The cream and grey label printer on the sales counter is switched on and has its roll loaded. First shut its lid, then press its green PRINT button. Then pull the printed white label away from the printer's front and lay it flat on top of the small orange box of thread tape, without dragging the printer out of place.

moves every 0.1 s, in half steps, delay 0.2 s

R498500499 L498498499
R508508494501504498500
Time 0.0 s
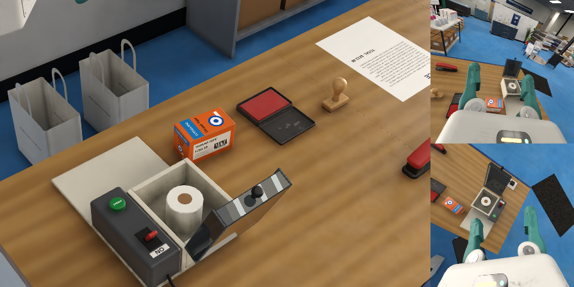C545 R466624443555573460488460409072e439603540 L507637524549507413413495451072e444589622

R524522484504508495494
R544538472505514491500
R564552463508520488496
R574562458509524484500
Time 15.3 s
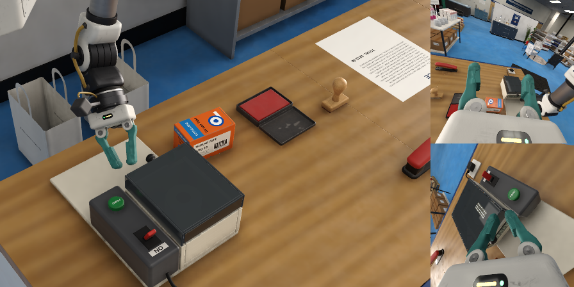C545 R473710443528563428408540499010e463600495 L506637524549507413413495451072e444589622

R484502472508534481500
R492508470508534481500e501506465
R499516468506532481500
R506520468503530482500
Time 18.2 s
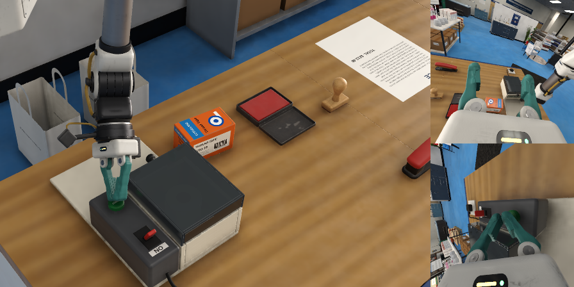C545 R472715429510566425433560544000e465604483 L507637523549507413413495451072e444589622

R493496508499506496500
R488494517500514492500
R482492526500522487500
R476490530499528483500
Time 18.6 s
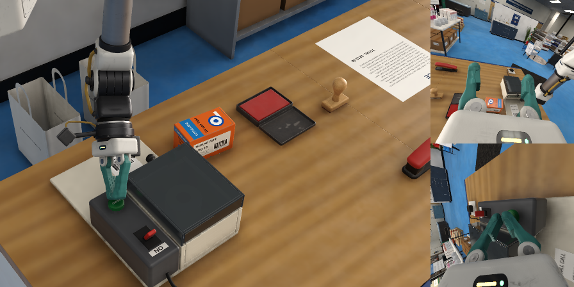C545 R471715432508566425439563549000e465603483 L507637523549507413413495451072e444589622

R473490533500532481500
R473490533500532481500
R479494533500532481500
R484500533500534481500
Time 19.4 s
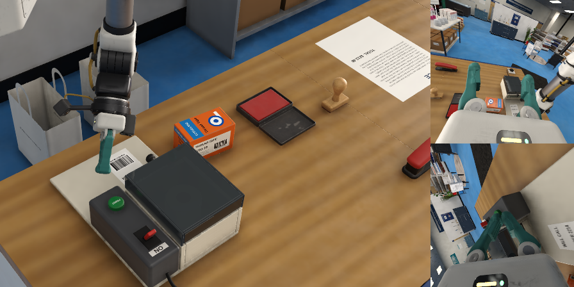C545 R465715444492564424483575565000e465603486 L507637523549507413413495451072e444589622

R509524524495532482500
R509522524496532480500
R509522524496532480500
R510524522496532480500
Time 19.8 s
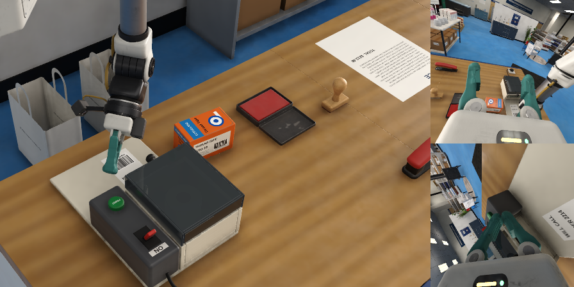C545 R467720449482563425510577563000e467609486 L507637523549507413413495451072e444589622

R509524524498532480500
R510524522498532480500
R510524522495532482500
R513520519493532481500
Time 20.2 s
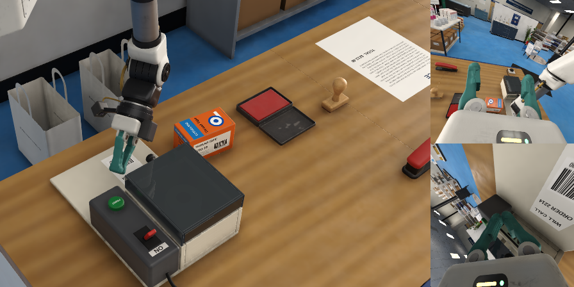C545 R470725454474564428535576555000e468615486 L507637523549507413413495451072e444589622

R515516513493532481500
R517514507493532481500
R518512502491532482500
R517512499491530482500
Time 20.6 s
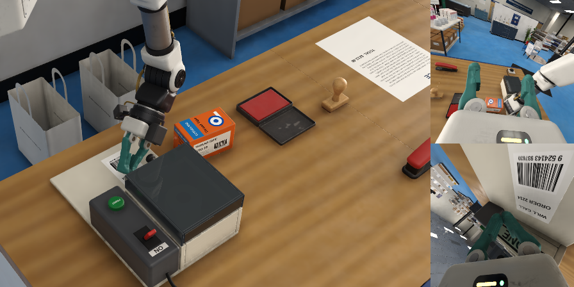C545 R474729458464564432559572538000e469620485 L507637524549507413413495451072e444589622

R515512498494524486500
R513510498495518490500
R511512493497510495500
R511514491
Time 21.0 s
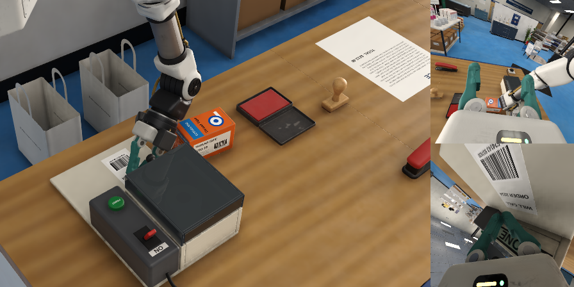C545 R477732457459564435569568524000e469625484 L507637523549507413413495451072e444589622

R507510492
R501502496
hold
hold
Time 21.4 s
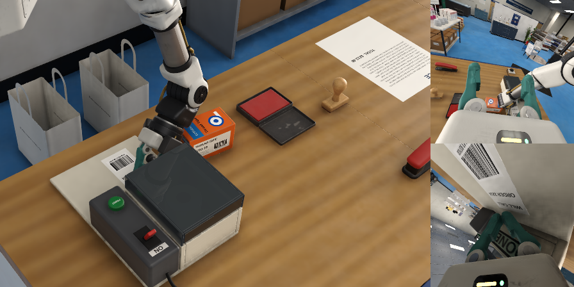C545 R479734456459565436570567523000e469628483 L507637523549507413413495451072e444589622

hold
R499502497
R501504496
R501504498
R498502499
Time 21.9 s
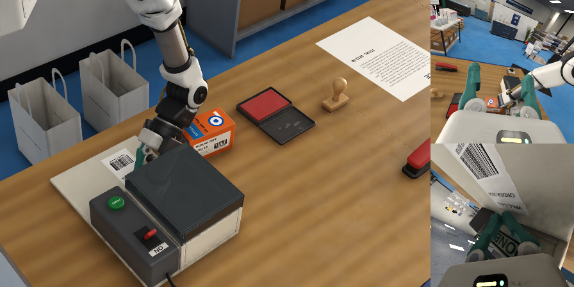C545 R479735456459565436570567523000e469629483 L507637523549507413413495451072e444589622

R498502499
R498504499
R498498499
hold
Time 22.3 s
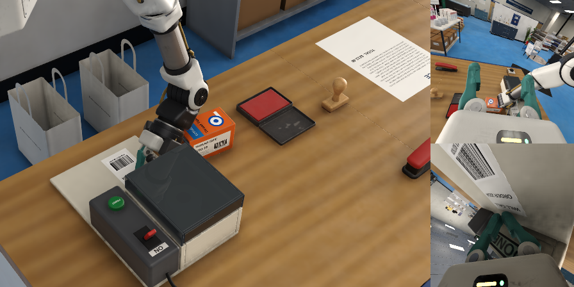C545 R479735456459565436570567523000e469629483 L506637524549507413413495451072e444589622

hold
hold
hold
hold
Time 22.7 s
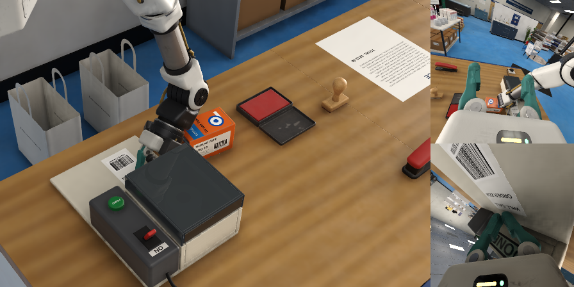C545 R479735455459565436570567523000e469629483 L507637523549507413413495451072e444589622

R496498501
R494500500501502498500
R495500503
R495498503
R495498503
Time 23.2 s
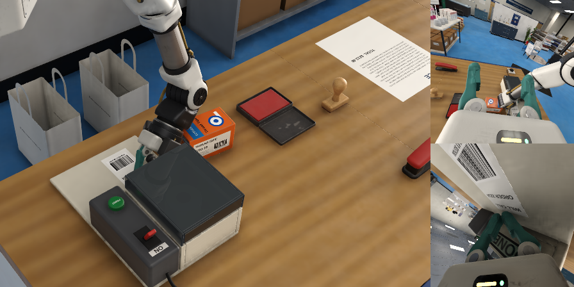C545 R478735456459565436571567523000e469629482 L507637523549507413413495451072e444589622

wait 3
R498500499
hold
hold
R497500501
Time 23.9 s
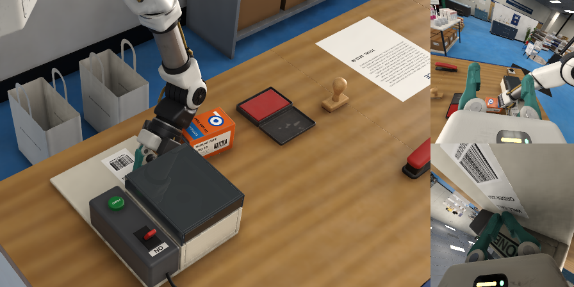C545 R478735456459565436571567523000e469629483 L507637523549507413413495451072e444589622

R495500503
R494500505
R494500506
R494500506
R492500504
R492500504
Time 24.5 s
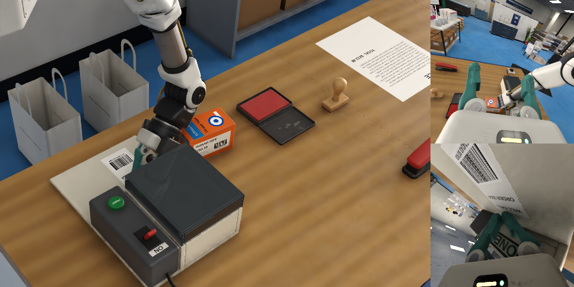C545 R478735457459565436571567523000e469628483 L507637523549507413413495451072e444589622

R492500504
R494500505
R494500505
R494500505
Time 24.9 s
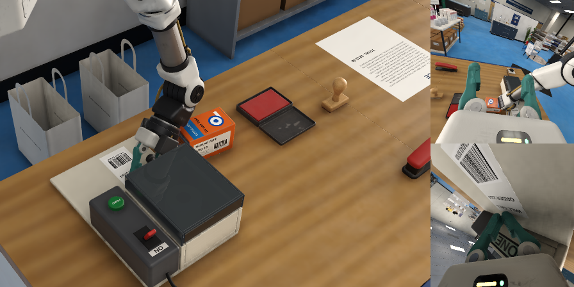C545 R477735458459565436571567523000e469628483 L507637523549507413413495451072e444589622

R492500506
hold
R494500505
R494500505
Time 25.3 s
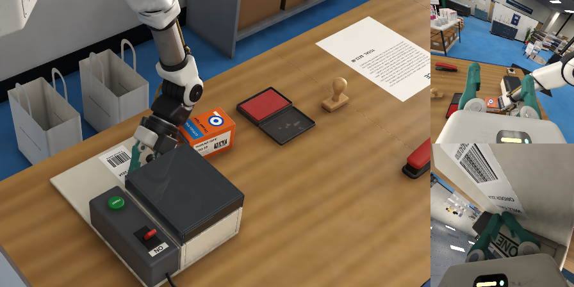C545 R476735459459565436571567523000e469628484 L507637523549507413413495451072e444589622

R492500504
R492500504
R492500504
R494500505
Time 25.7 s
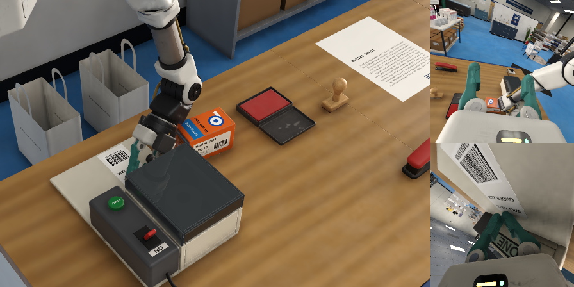C545 R476735459459565436571567523000e469628484 L507637523549507413413495451072e444589622

R494500505
R494500505
R492500504
R492500504
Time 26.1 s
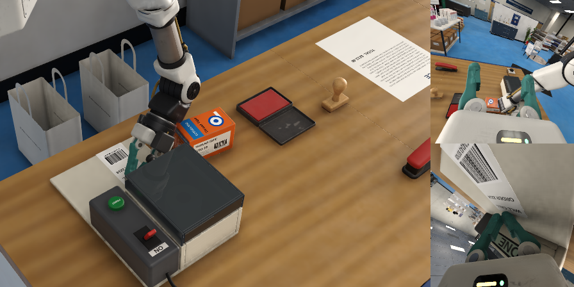C545 R475735460459565436571567523000e469628485 L507637523549507413413495451072e444589622

R494500505
R494500505
R494500505
R492500504
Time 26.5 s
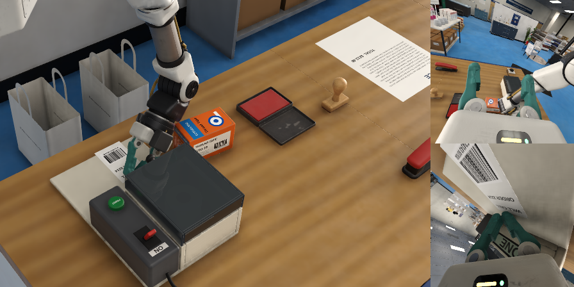C545 R474735461459565436571567523000e469627485 L507637523549507413413495451072e444589622

R492500504
R494500505
R494500505
R494500505
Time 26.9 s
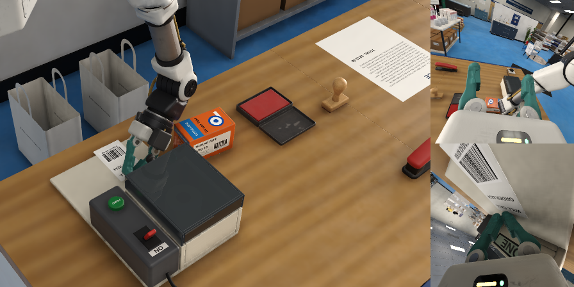C545 R473735462459565436571567523000e469627485 L507637523549507413413495451072e444589622

R494500505
R494500505
R492500504
hold
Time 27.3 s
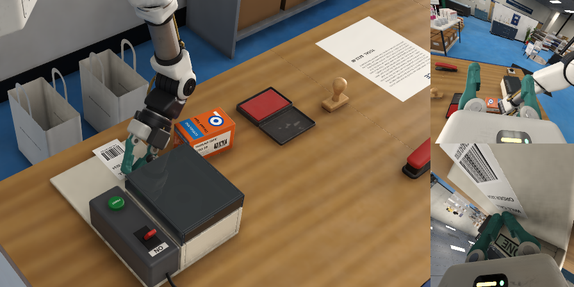C545 R473735463459565436571567523000e469627486 L507637523549507413413495451072e444589622

R495500503
R494500505
R492500504
R492500504
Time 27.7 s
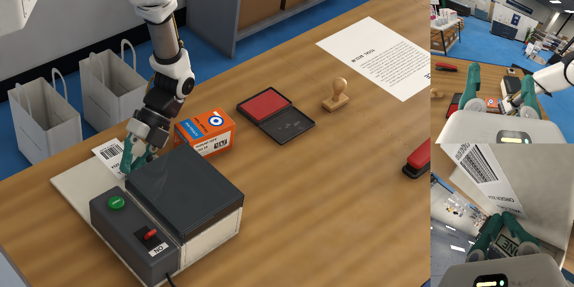C545 R472735464459565436571567523000e469627486 L507637523549507413413495451072e444589622

hold
R495500503
R494500505
R494500505
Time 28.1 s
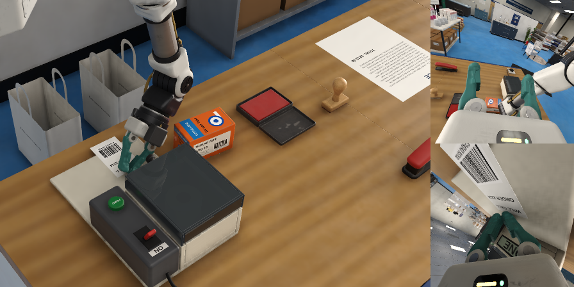C545 R471735464459565436571567523000e469627487 L507637523549507413413495451072e444589622

R494500505
R494500505
R492500504
hold
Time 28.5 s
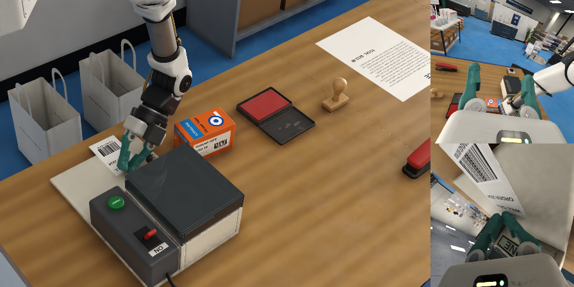C545 R471735465459565436571567523000e469627487 L507637523549507413413495451072e444589622

R495500503
R495500503
hold
hold
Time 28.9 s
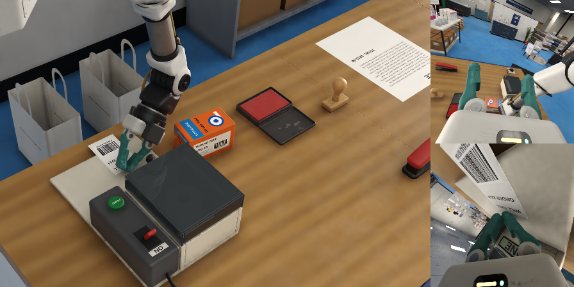C545 R470735466459565436571567523000e469626487 L507637523549507413413495451072e444589622

hold
R498490499501492503500
R497480501504486508514
R497480503507478513506
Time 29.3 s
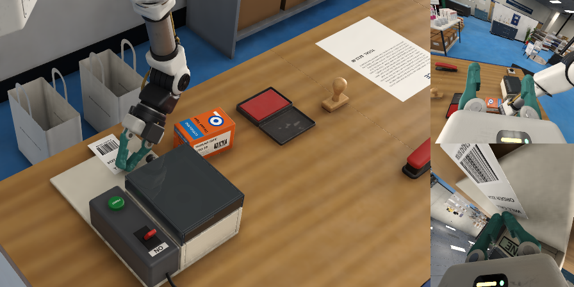C545 R470735466460565436570567524000e469626488 L507637523549507413413495451072e444589622

R494488505505472516507
R492494506507468519500
R494496506507468519500
R494496506507468517504e500496521
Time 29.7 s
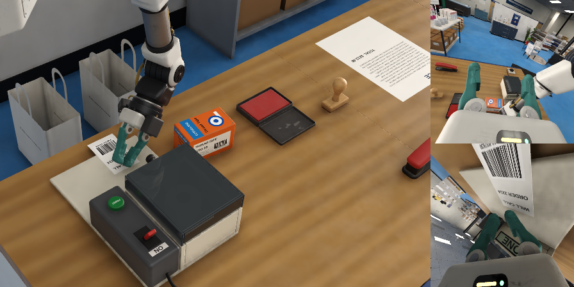C545 R469732467466564431556573540004e469623489 L507637523549507413413495451072e444589622

R493496508507468517505
R491494508507468519500
R493496508505468518500
R493496508505468518500
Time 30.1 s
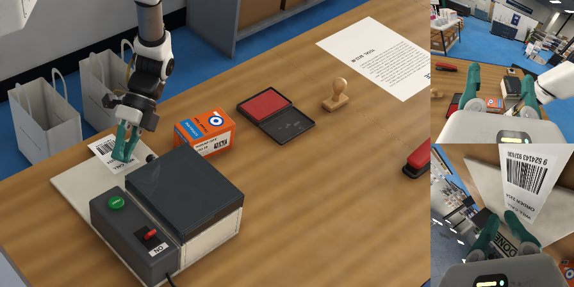C545 R468731469474564427534576555008e469622493 L507637524549507413413495451072e444589622

R491496508507468519504
R493496508507468519500
R493496508507468519503
R493496508507468519500
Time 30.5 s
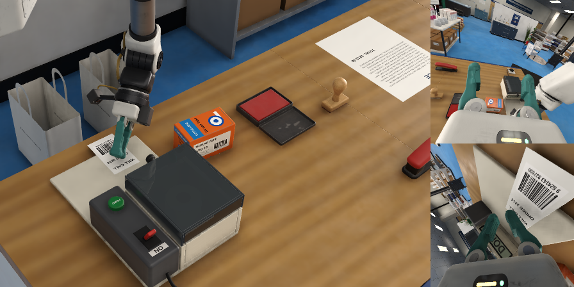C545 R467730471484564425506577564015e469620495 L507637523549507413413495451072e444589622

R494496506505468518505
R494498506503468518500
R491500508500468519505
R491500508500468521500
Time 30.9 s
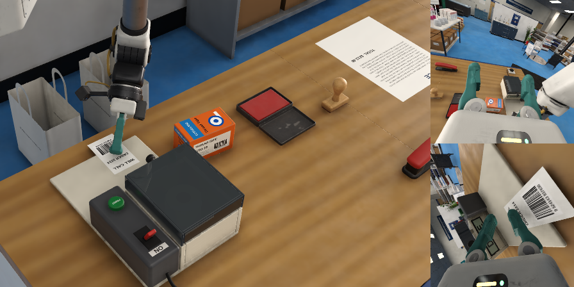C545 R466730473492565424483574565020e468619498 L507637524549507413413495451072e444589622

R493500508498468520505
R494498506498468518500
R493498508498468518505
R493500508498468518500
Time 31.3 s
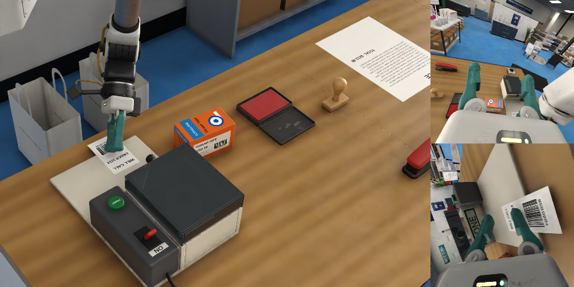C545 R465730474501563423458570557030e468620501 L507637524549507413413495451072e444589622

R493502508498468520505
R493500508498468520500
R493500508498468518505
R493500508498468518500
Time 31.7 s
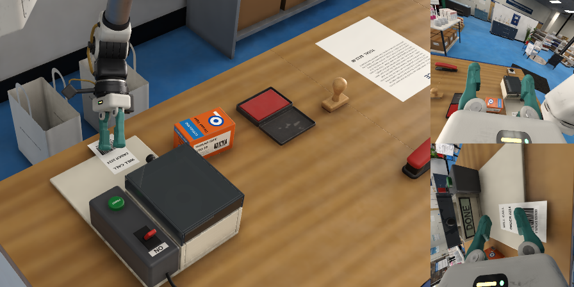C545 R464730477511563423433562541044e467620505 L507637524549507413413495451072e444589622

R491500508498468520505
R493500508498468520500
R493500508498468518503
R494500506497468518500
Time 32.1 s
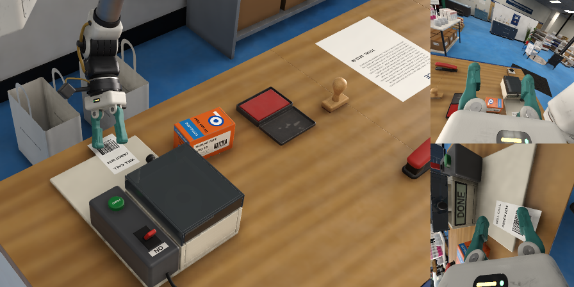C545 R463731478518564425419553525050e466621508 L507637524549507413413495451072e444589622

R494500506494468519504
R493502508492468519500
R493502508491468516503
R491502508491468516500
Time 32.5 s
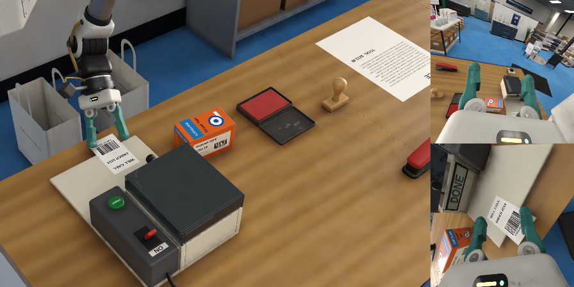C545 R462731480527564428409541503057e465621512 L507637524549507413413495451072e444589622

R493502508490468518504
R493500508490468518500
R493500508490466518503
R493502508491468516500
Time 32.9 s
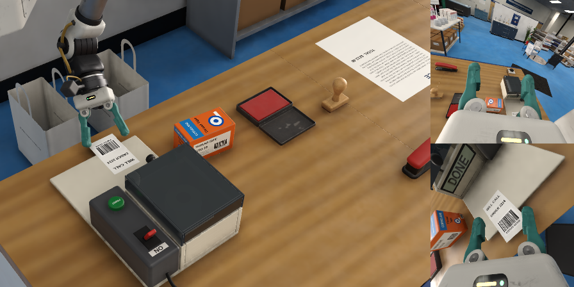C545 R461732482535563431407528478064e463623517 L507637524549507413413495451072e444589622

R493502508491468516504
R493502508491468516500
R493502508490468518500
R494504506491470516500
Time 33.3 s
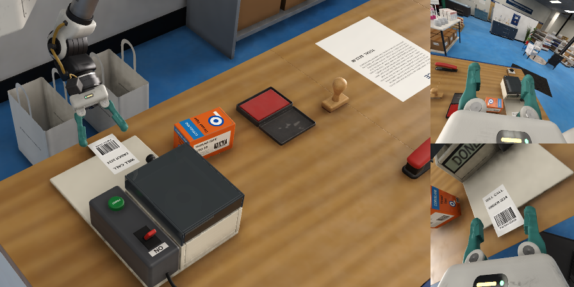C545 R460732484544563436412514454071e461625522 L507637524549507413413495451072e444589622

R495506503491474514500
R497508501493480510500
R498506499494488506500
R498502499497494503500
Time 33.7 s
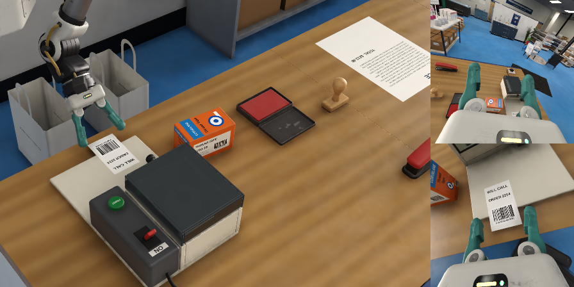C545 R459734485549564441422502438071e459627525 L507637524549507413413495451072e444589622

R498500499500498500500
hold
hold
R498506499500502500500
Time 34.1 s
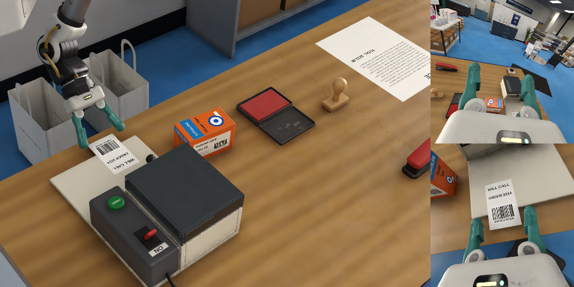C545 R459734485550564441424500436071e458627526 L507637524549507413413495451072e444589622

R498514499
R496514499
R496510499
R498506499
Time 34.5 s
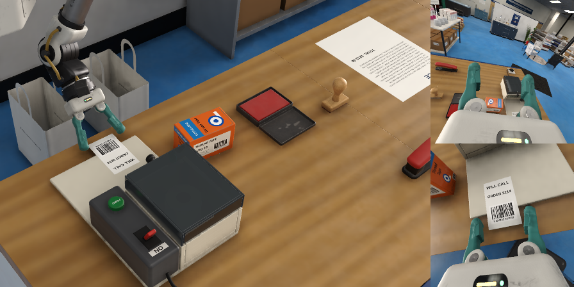C545 R459737486549564441423500436071e458630526 L507637524549507413413495451072e444589622

R499502497
hold
R498498499500500500484
hold
hold
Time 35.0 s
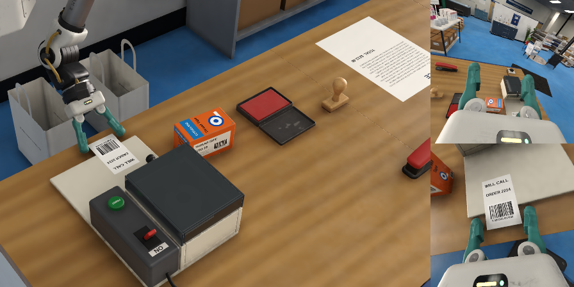C545 R459737485549564441423500436071e458630526 L507637524549507413413495451072e444589622

hold
hold
R499500497500500500491
hold
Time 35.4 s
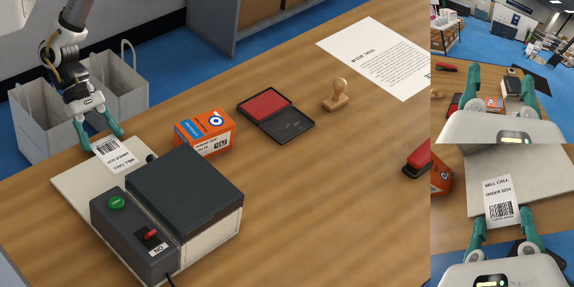C545 R459737486549564441423500436059e458630526 L507637524549507413413495451072e444589622

hold
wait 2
R499486497
R499472496
R502468492
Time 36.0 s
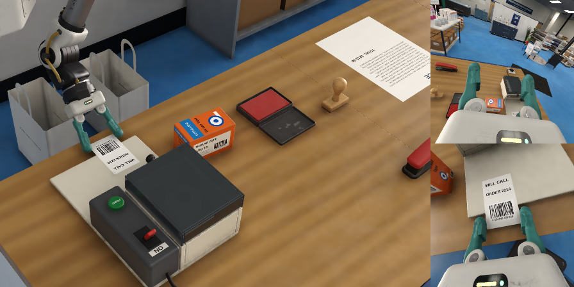C545 R459737485549564441423500436059e458629526 L507637524549507413413495451072e444589622

R505472489
R505482491
hold
hold
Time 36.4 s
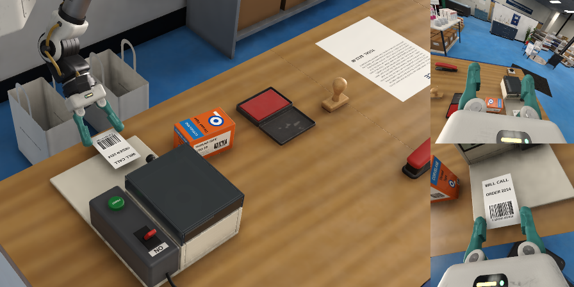C545 R460731484549564441423500436059e459624525 L507637524549507413413495451072e444589622

hold
R513484498501494498500
R533468496500484500500
R554452494500476500500
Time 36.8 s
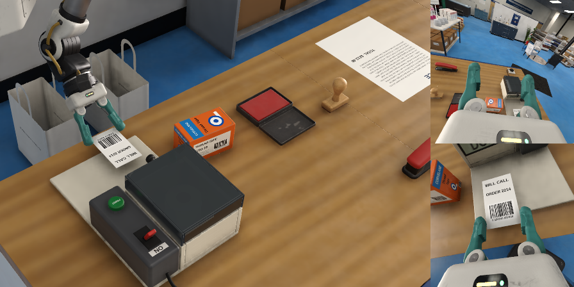C545 R463729484551564442425500434059e459623525 L507637524549507413413495451072e444589622

R569442492500468500500
R569446494501464498500
R560458496501464498500
R547476496501462498500
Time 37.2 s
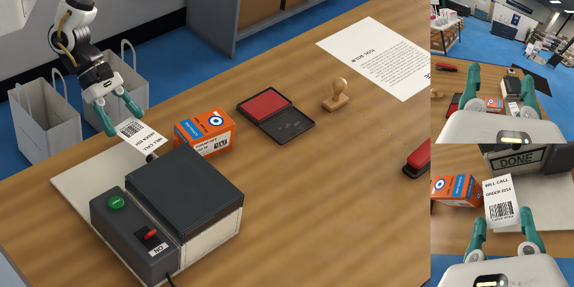C545 R475719483561565454440500420059e458610523 L507637524549507413413495451072e444589622

R537490497501462498500e509502484
R532496499501462498500e512508481
R530498499500462500500
R530498499500462500500
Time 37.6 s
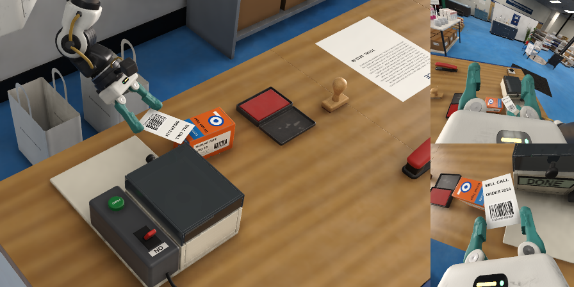C545 R485716483572564474467500406058e459609520 L507637524549507413413495451072e444589622

R530498499501464498500
R530498499501464498500
R530498499500462500500
R530498499500462500500
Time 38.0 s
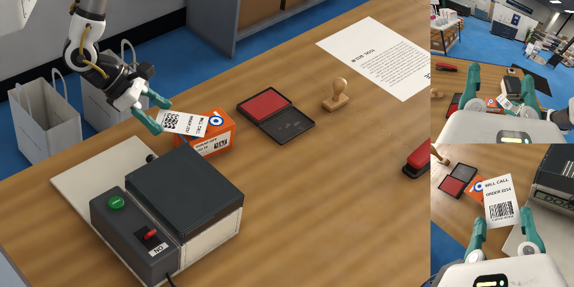C545 R491716483577564492490500401058e461611517 L507637524549507413413495451072e444589622

R528498498500462500500
R528498498500462500500e513514473
R528498498502464501500
R523502499502464501500
